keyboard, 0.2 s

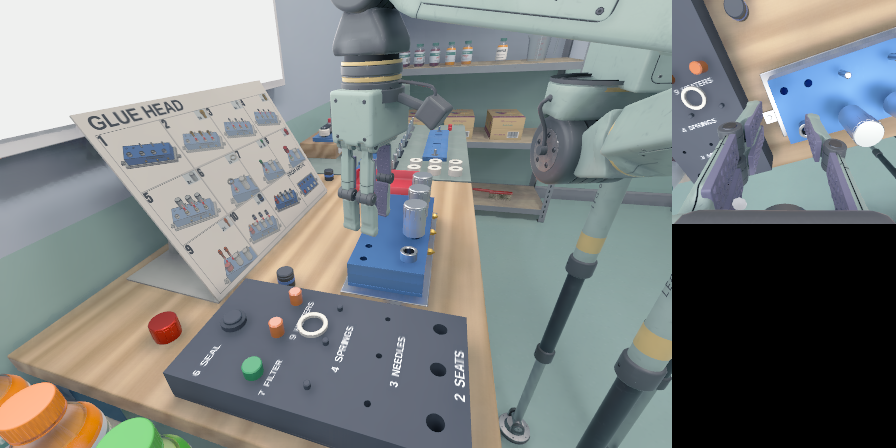R 36 184 366, 0 100 0, 60 0 80, 41. Base. Camera 277, -3 48 88, 100 6 0

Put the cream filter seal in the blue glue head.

> a11 f2 s14 q21
